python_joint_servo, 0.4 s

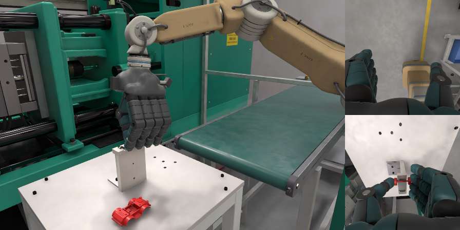R joints -24 128 68 -38 72 66, 448 -673 1089, 17 5 -98, 3 100 6, 41, tips 0 -35 179, 43 32 183, 14 32 183, -14 32 183, -43 32 183. L joints 53 16 66 18 -115 100, 653 241 853, 0 0 -100, 0 -100 0, 156, tips 0 97 180, 43 -93 183, 14 -93 183, -14 -93 183, -43 -93 183. Torso joints 451. Camera 804 -180 1347, -67 -67 -32, -70 71 -2
right.servo_j([-0.418, 2.235, 1.179, -0.655, 1.262, 1.146])
right.gripper.move(0.041)
right.move_thumb(0.000, -0.035, 0.179)
right.move_index(0.043, 0.032, 0.183)
right.move_middle(0.014, 0.032, 0.183)
right.move_ring(-0.014, 0.032, 0.183)
right.move_little(-0.043, 0.032, 0.183)
left.servo_j([0.929, 0.275, 1.151, 0.316, -2.012, 1.742])
left.gripper.move(0.156)
left.move_thumb(0.000, 0.097, 0.180)
left.move_index(0.043, -0.093, 0.183)
left.move_middle(0.014, -0.093, 0.183)
left.move_ring(-0.014, -0.093, 0.183)
left.move_little(-0.043, -0.093, 0.183)
torso.move(0.451)

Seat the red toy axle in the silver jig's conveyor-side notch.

right.servo_j([-0.436, 2.237, 1.184, -0.646, 1.245, 1.140])
right.gripper.move(0.026)
right.move_thumb(0.000, -0.012, 0.172)
right.move_index(0.043, 0.020, 0.180)
right.move_middle(0.014, 0.019, 0.179)
right.move_ring(-0.014, 0.019, 0.180)
right.move_little(-0.043, 0.020, 0.180)
